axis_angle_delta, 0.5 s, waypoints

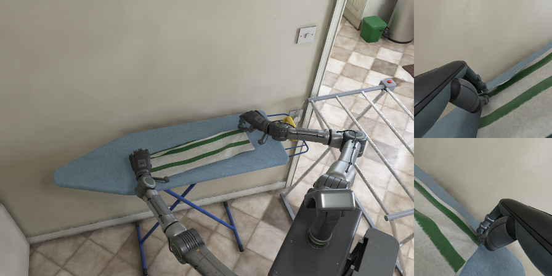R 596 -639 908, 55 -16 -82, 79 -23 57, 0, tips 18 43 147, 25 60 150, 5 62 148, -15 64 145, -33 67 130. L 896 -211 909, 46 -48 -75, -51 54 -67, 1, tips 17 -45 146, 25 -63 149, 5 -64 149, -15 -66 146, -34 -68 131. Camera 76 652 2313, 33 -59 -74, -87 -50 1

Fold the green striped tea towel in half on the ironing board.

right position: 0.0 0.0 0.0; gripper: 2.3; thumb: 0.0 -0.8 0.1; index: 0.0 1.5 0.0; middle: 0.0 1.4 0.0; ring: 0.0 1.2 0.0; little: 0.1 1.1 0.0
left position: 0.0 0.0 0.0; gripper: 2.2; thumb: 0.1 1.0 0.2; index: 0.0 -1.3 0.0; middle: 0.0 -1.2 0.0; ring: 0.0 -1.0 -0.1; little: 0.1 -1.0 -0.1
